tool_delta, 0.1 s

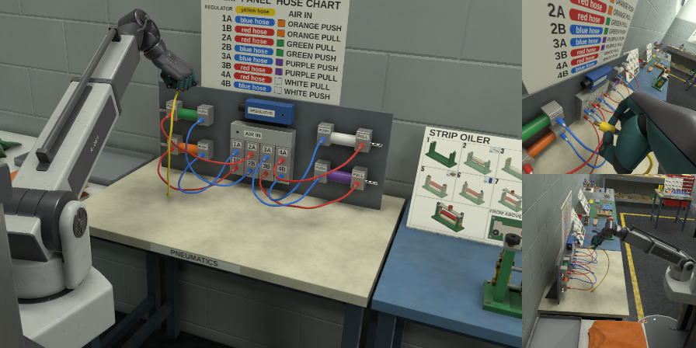R -217 380 1538, -2 93 36, 99 8 -14, 0, tips 17 37 104, 19 59 103, 7 32 70, -8 28 64, -17 31 56. Base. Camera 719, 2 38 93, 100 -4 0

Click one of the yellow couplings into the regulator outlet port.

R497564514495500510500t506526479i506476478m500500500r500501498l500501501 B500500500
